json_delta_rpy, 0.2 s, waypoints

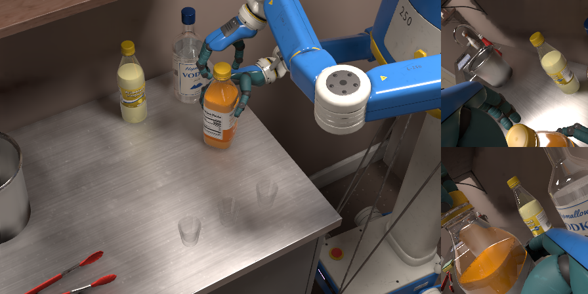R 470 -197 109, 71 66 -26, 68 -73 0, 67, tips 15 7 125, 21 88 125, 4 89 125. L 473 -199 235, 0 0 -100, -100 9 0, 50, tips 15 -14 124, 21 -79 125, 4 -79 125. Base. Camera 990 839 1303, -29 -59 -76, -90 43 2

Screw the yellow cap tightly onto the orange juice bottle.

{"right": {"position": {"x": 0.3, "y": -0.5, "z": -0.5}, "grip": 0.54, "thumb": {"thumb_x": 1.6, "thumb_y": 40.0, "thumb_z": -8.0}, "index": {"index_x": -0.7, "index_y": -26.8, "index_z": -3.0}, "middle": {"middle_x": 0.2, "middle_y": -15.7, "middle_z": -2.1}}, "left": {"position": {"x": 0.0, "y": -0.6, "z": -0.5}, "rotation": {"roll": 0.1, "pitch": 0.0, "yaw": -0.1}, "grip": 0.41, "thumb": {"thumb_x": 0.0, "thumb_y": -4.8, "thumb_z": 0.0}, "index": {"index_x": 0.0, "index_y": 4.8, "index_z": 0.0}, "middle": {"middle_x": 0.0, "middle_y": 4.8, "middle_z": 0.0}}, "base": {"forward": 0.1, "left": 0.0, "turn_left": 0.0}}
